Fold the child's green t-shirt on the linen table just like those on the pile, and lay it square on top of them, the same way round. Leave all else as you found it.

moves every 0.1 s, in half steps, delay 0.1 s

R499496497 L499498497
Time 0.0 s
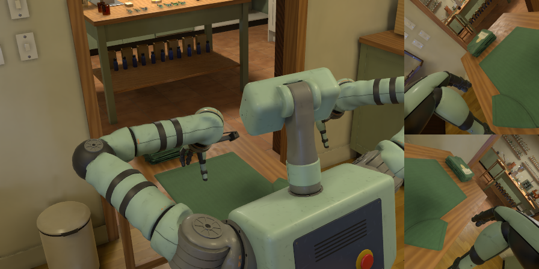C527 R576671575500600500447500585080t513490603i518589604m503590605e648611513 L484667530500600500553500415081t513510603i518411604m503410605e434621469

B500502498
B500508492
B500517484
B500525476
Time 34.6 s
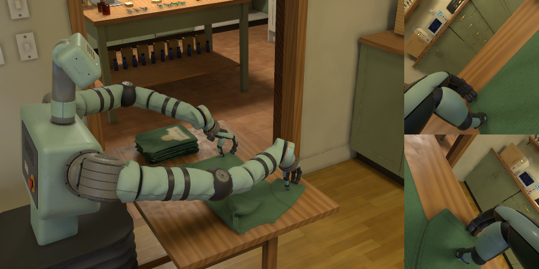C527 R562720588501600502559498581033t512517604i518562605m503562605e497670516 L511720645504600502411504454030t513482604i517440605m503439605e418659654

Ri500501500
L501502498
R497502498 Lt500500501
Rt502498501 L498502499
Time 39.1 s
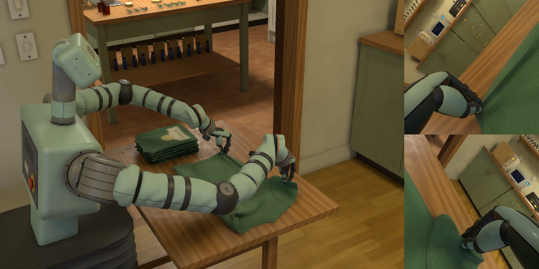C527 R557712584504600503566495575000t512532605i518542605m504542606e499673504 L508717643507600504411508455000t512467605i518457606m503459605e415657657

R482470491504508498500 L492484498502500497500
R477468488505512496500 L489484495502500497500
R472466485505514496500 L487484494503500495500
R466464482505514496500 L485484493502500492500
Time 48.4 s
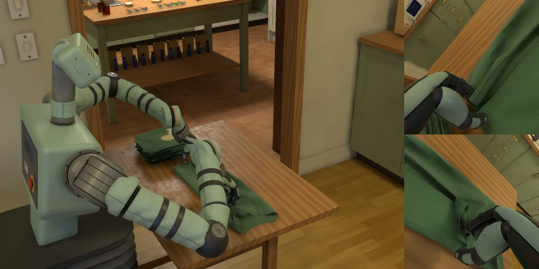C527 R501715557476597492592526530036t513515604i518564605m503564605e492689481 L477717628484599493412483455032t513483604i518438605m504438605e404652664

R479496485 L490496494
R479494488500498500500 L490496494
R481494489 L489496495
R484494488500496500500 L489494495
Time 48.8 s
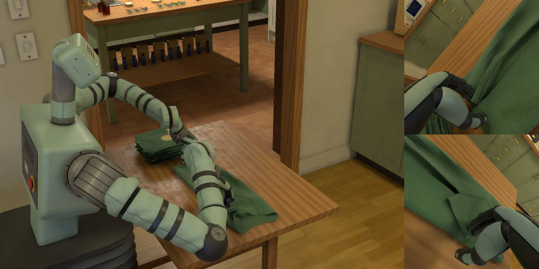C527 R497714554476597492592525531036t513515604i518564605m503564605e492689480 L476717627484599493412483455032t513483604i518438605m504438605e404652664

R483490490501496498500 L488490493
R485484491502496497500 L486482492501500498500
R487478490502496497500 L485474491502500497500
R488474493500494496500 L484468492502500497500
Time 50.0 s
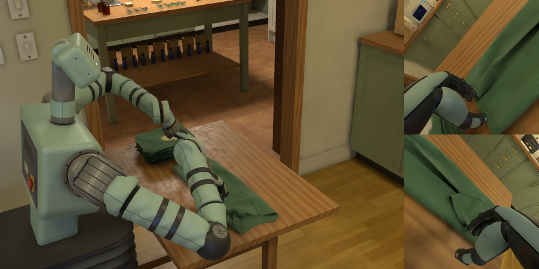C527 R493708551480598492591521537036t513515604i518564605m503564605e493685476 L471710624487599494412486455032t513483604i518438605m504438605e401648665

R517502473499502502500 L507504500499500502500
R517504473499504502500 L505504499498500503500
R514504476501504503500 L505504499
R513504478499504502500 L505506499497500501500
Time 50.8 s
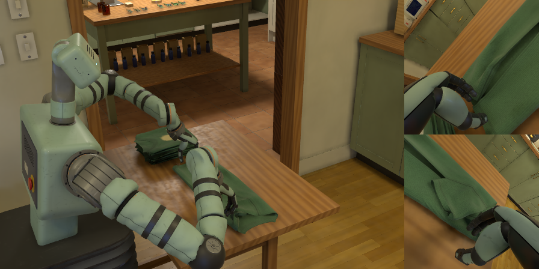C527 R500712541476597492591525532036t513515604i518564605m503564605e489687466 L474713625483598491413481455032t513483604i518438605m504438605e403650664

R510508495 L503508499
R511510497 L501512498
R514508499 L500510500
R516506500 L502506501
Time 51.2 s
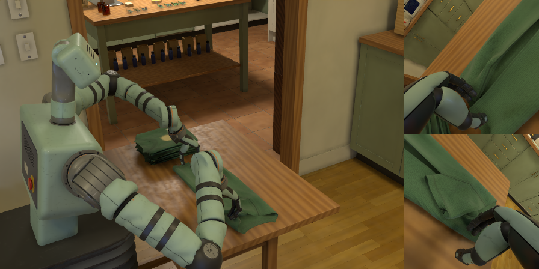C527 R503714540475597492591526532036t513515604i518564605m503564605e487690465 L475716625483598491413481455032t513483604i518438605m504438605e404651664

R514502499 L503500502
R514500499 L506498506
R515500502 L508498507
R516500500 L509498508
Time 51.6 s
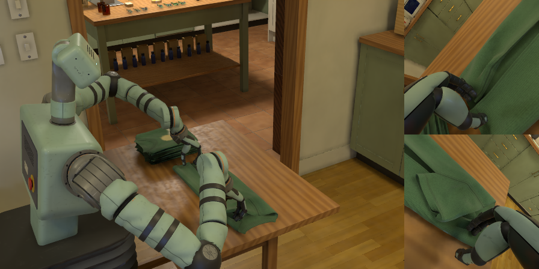C527 R507715540475597492591526532036t513515604i518564605m503564605e487690466 L476717626483598491413481455032t513483604i518438605m504438605e405651663

R516500500 L511496509
R516500500 L511496509
R516498500 L511498509
R515498502e498508511 L509498508
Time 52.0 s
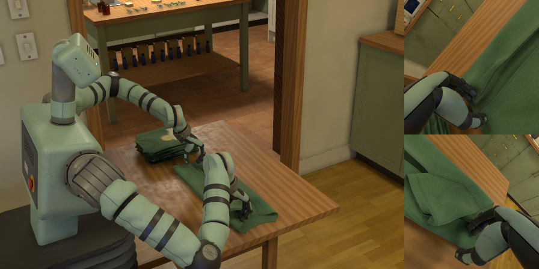C527 R511716541475597492591526532036t513515604i518563605m503564605e487691467 L479717628483598491413480455032t513483604i518439605m504438605e405652663

R515498502 L508496510
R513498501 L508496510
R512498500 L508496507
R509498501 L504496505
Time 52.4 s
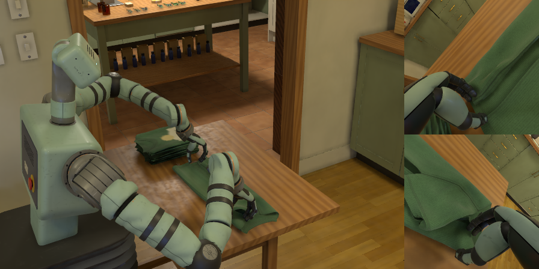C527 R515716541475597492591526531036t513515604i518563605m503564605e487691468 L481717630483598491413480455032t513483604i518439605m504438605e406652663

R509494501 L501494503
R507490500 L501490503
R504484500 L499484502
R504478500 L500478500
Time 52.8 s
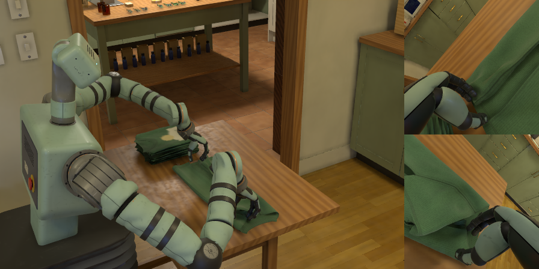C527 R517715541476597492591526531036t513515604i518563605m503564605e488691469 L482716631483598491413481455032t513483604i518439605m504438605e406652663

R504476500 L500474500
R503476499 L498474499
R501482498 L497484498
hold
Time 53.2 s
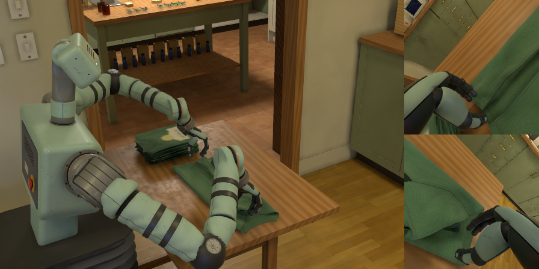C527 R518711541476597492591526532036t513515604i518563605m503564605e490688469 L482711631483598491413481455032t513483604i518439605m504438605e406649663

hold
hold
R496492514501492498500t500498500i500502500m500502500 L495494497501508498500t500504500i500496500m500497500
R494486529502486497500 L490492494501514498500
R493484538502482497500e506508536 L487492494499516497500m500497500
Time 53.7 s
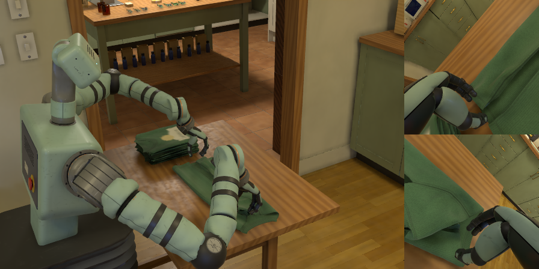C527 R518710543476597491591525534036t513515604i518564605m503564605e490687470 L482711630483598492412481457034t513484604i518438605m504437605e405649663

R494484541502480497500e504510540 L486492492500518496500
R492482544502478497500 L486492492500522496500
R491482546505476496500 L485490491500524496500
R491484550505474496500 L486490489500524496500
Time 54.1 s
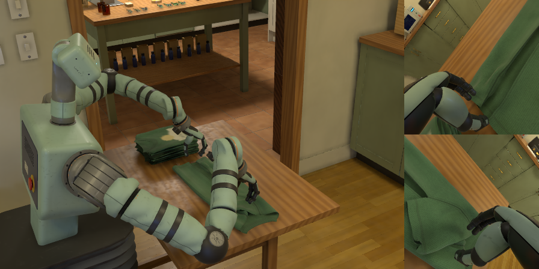C527 R517707553481597489584522550039t512513604i518565605m503566605e492688480 L479710629485599495405484473040t513487604i518435605m503434605e401649665

R490484552505474496500 L486492489500524496500
R488484554505472496500 L485492491500526496500
R487484556506472494500 L485492491500526496500
R487486560506472494500e495506551 L485492491500528493500
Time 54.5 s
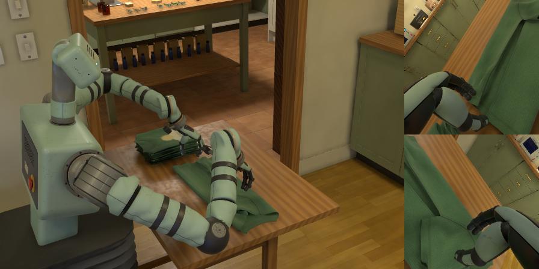C527 R515704565486598489572518567039t512513604i518565605m503566605e493688489 L476708627488599498401488491040t513487604i518435605m503434605e396649667

R484488561506470494500e494506552 L486494489500528493500
R483490560506468494500e495504551 L485494491501528494500
R483492562506468494500e493500550 L485496491500530496500
R482494564505468496500e492498551 L487496490500530496500
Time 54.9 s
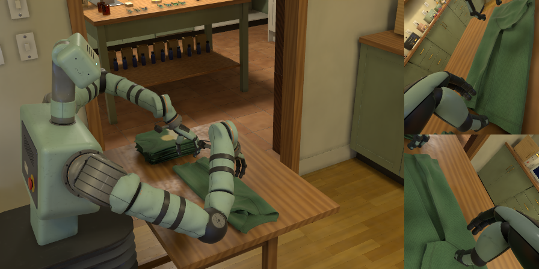C527 R512703577492599489558513581039t512513604i518565605m503566605e492689498 L474708625493600501401493510040t513487604i518435605m503434605e392649668

R480496565507468497500 L487496490499528495500
R477498568507470497500 L486498492498526496500
R478498571507472497500 L489498491498526499500
R475502572507470500500 L489500491498526499500
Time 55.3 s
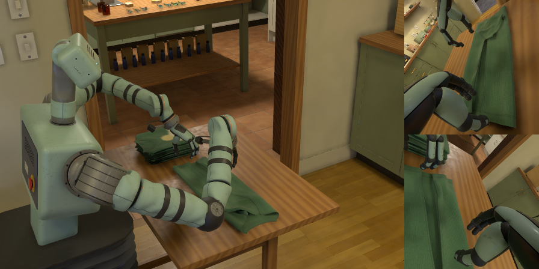C527 R509702592496600491537509593039t512513604i518565605m503566605e490688509 L471708624496600501405496532040t513487604i518435605m503434605e389649669

R475504572507470500500 L489500491498524496500
R476502570505472499500 L489502491498524496500
R476502567507472500500e488476551 L491502492499524497500
R474504562507472500500e497466540 L491502495499524497500
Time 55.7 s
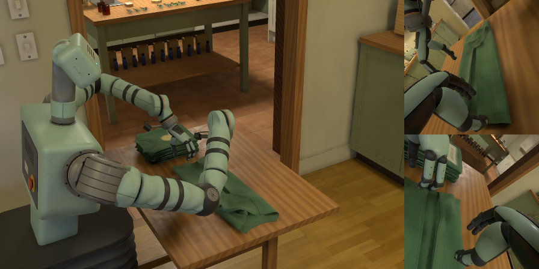C527 R503704611498600495512505599040t512513604i518565605m503566605e487683524 L469709622499600500414499552040t513487604i518435605m503434605e387650669

R477506554507472497500e499462537 L492502493497524498500
R482506545505474499500e492472537 L494502494497524498500
R483506539507476500500e484482537 L496502495499522497500
R483508532506482501500 L496504495501516498500
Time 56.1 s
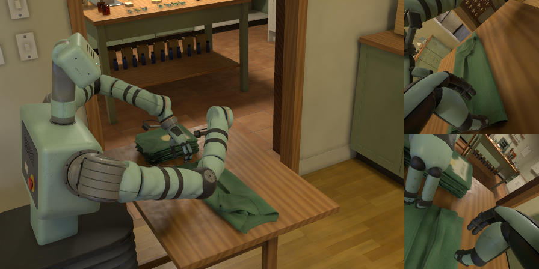C527 R499706623500600498491502600040t512513604i518565605m503566605e485677532 L468710621501600499425502566040t513487604i518435605m503434605e386652669

R483510527503488499500 L498504496500512500500
R486514524503490499500 L499508495498510499500
R488518521503490499500 L499508495498510499500
R490518517502492501500 L498508496500508500500
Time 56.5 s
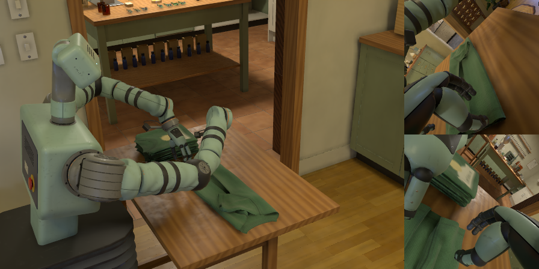C527 R495709630500600501481499598040t512513604i518565605m503566605e481675539 L467712621502600498432503573040t513487604i518435605m503434605e387654669

R492518514502494501500 L497510498500508500500
R492518509503494499500 L498510496500508500500
R491514506501494498500 L499506497500506500500
R495506501 L499502497
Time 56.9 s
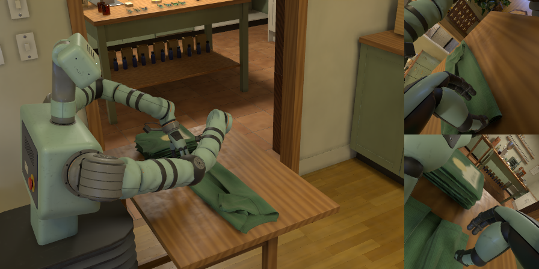C527 R494714633499600502476498597040t512513604i518565605m503566605e478674542 L467714621502600498436503577040t513487604i518435605m503434605e387655668

hold
R498496496
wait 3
L500496496
R499494495
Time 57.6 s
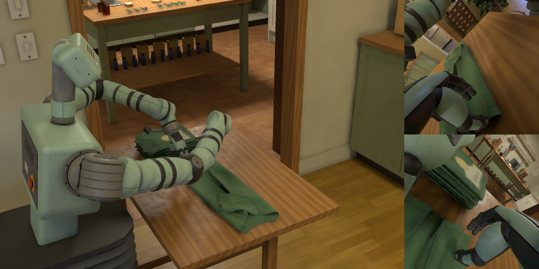C527 R493715634500600501475499597040t512513604i518565605m503566605e477674543 L467715621502600497437503578040t513487604i518435605m503434605e388656668

hold
hold
hold
R498500496 L499500497
R496506495500498500500 L499504497
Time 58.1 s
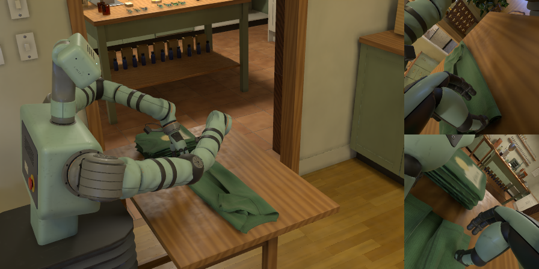C527 R494715634500600501475499597040t512513604i518565605m503566605e477674542 L467715621502600497437503578040t513487604i518435605m503434605e388656668

R497510493 L500504496
R497510493 L500506496
R497512493 L500510496503500499500
R497512493 L499512495
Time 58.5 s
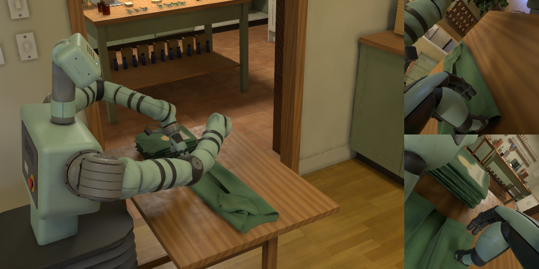C527 R493717634500600501474499597040t512513604i518565605m503566605e477675542 L467716620502600497437503578040t513487604i518435605m503434605e388657668

R497510493502500501500 L499510495
R499508495 L499506497
R499506495 L499500497
R499502495t501499501
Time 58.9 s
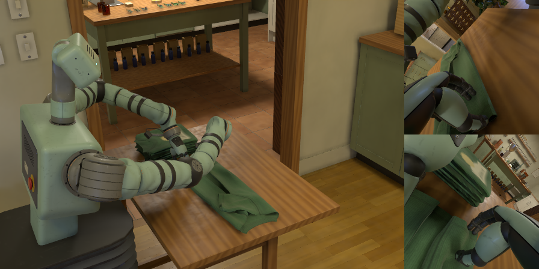C527 R493720633499600502474498597039t512514604i518565605m503566605e477676542 L467719620502600498437502578040t513487604i518435605m503434605e389659668

L501498498
L501500498
Rt502498501 L499502497
hold
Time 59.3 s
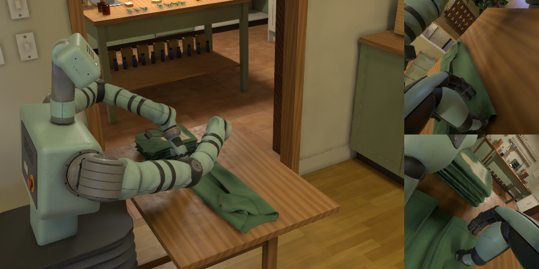C527 R493720633499600501474498597039t512514604i518565605m503566605e477676542 L467720620502600498437502578040t513487604i518435605m503434605e389659668

Rt503498500 L501500498
R499502497 L501502498
Rt503497500
hold
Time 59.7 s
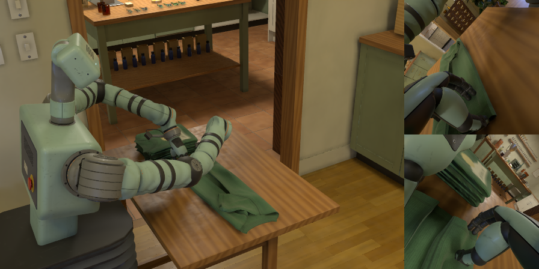C527 R493720633499600501474498597039t512514604i518565605m503566605e477676542 L468720620502600499437502578040t513487604i518435605m503435605e389659668

Li500499500
Lm500500501
Lt499500501
Rt503498501
Lm500499500
R500502493t501504500i500495500m500495500 Lt500495500i500505500m500505500
R501502491t501505500 L502502497t500494500
R501502491t500505500i500495500m500495500 L504502493i500505500m500505500
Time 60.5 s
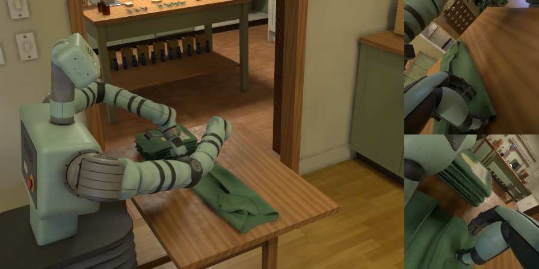C527 R493720632499600502474498597034t512516605i518562605m503563605e477676541 L468720620502600499437502578035t513485605i518438605m504438606e389659668

R501504491t500505500i500495500m500495500 L505504491t500494500i500505500m500506500
R501504491i500495500m500495500 L504502493t500494500i500505500m500505500
R502504489t501505500i500494500m500495500 L502502492t500494499i500505500m500505500
R502504489t501504500i500494500m500495500 L505504491t500493499i500505500m500506499
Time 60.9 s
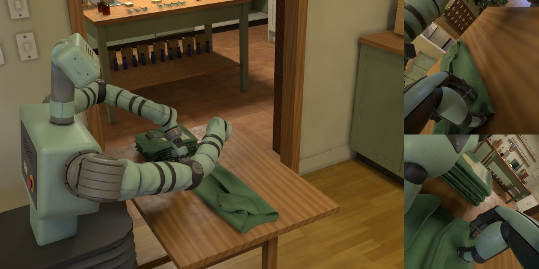C527 R493720631499600502474498597025t512520604i518557606m503557605e477677541 L469720619502600499437502578026t512481605i518443605m504443606e390659667

R502504489t501504500i500494500m500495500 L505504491i500505500m500506500
R501504491t501504500i500494500m500495500 L502502492t500495500i500505500m500505500
R501502491i500494500m500495500 L502502492i500505500m500505500
R501504491t501503501i500493500m500495500 L504502493t501496500i500505500m500505500
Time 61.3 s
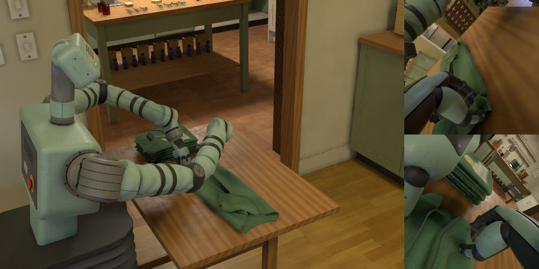C527 R494720630499600502474498597014t512525604i518551606m503552605e478678539 L470720617502600499437502578015t512477605i518449605m504449605e391660667

R501504491t501503501i500493500m500495500 L504504493t501495500i500505500m500505500
R502504489t501504501i500492499m500494500 L502504492t501494500i500505500m500505500
R502504489t501505500i500491498m500494500 L503504490t500498500i500506500m500505500
R503504490500500500500t501506500i500492498m500494500 L504504493i500506499m500506499
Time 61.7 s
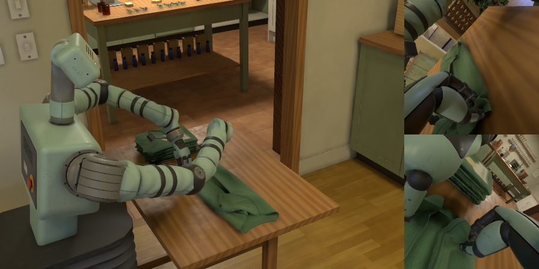C527 R494719629499600502474498597003t511529605i518545606m503545606e479680537 L471720616502600499437502578009t512476605i518454606m504455606e393660667

Rt501507499i499495498m500494499 Li500507498m500506499
Rt501503499m500497499 L500504496i500506498m500506500
R500506496t503517493i498486494m501493496 Lt501487497i499506498m500502499
Rt505531485i497478489m501489493 L499502497t503472490i498514494m501506496
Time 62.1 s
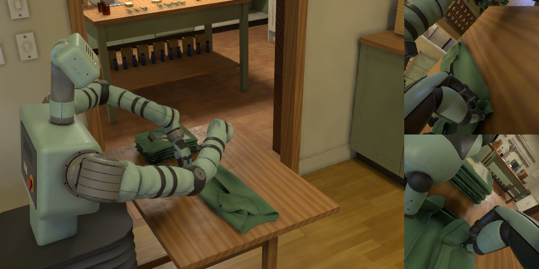C527 R494719628499600502474498597000t511530605i518543606m503542606e479680537 L471720616502600499437502578006t512478605i518458605m503460606e393660666

Rt507539477i497472483m501486491 Lt506460480i497522487m501510492
R503504495 Lt506459478i497524485m501512492
hold
Ri496475484
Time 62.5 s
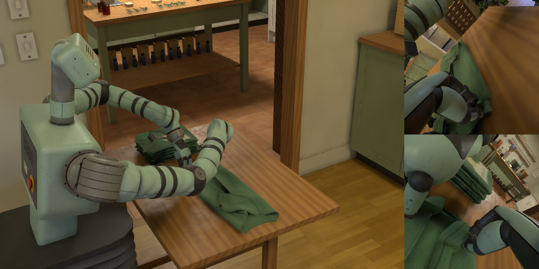C527 R494720628499600502474498597000t510533604i518540605m504542605e479680537 L471720616502600499437502578002t511474605i518460605m503459605e393660666

Li497524485m501513492
L501504498
hold
R502502497
Lt506460478
R500496496 L499498497501502503500
R501486494 L500486496
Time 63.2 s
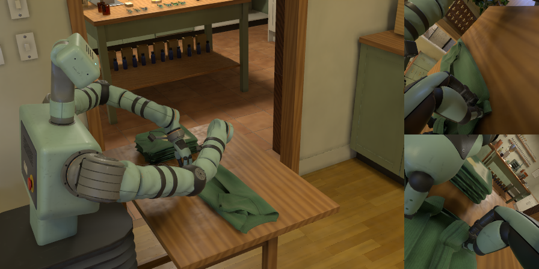C527 R494720628499600502474498597000t510533604i518540605m504542605e479680537 L471720616502600499437502578002t512473605i518460605m504459605e394660666

R504474493502498501500 L501476494503500502500
R503464490 L501466491505500503500
R501462487 L500462488
R503460488503498499500 L503460488502500504500
